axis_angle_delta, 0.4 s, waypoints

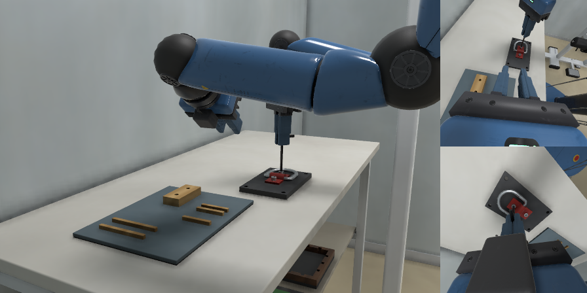R 526 -207 950, 0 0 -100, -69 72 0, 5. L 566 27 1021, 0 -82 -57, -100 0 0, 24. Camera 240 760 1159, 42 -88 -22, -91 -43 0

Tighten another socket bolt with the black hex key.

right position: -0.1 0.1 0.1; rotation: -0.01 -0.01 -1.00 30.3; gripper: 0.0
left position: 0.0 0.0 0.0
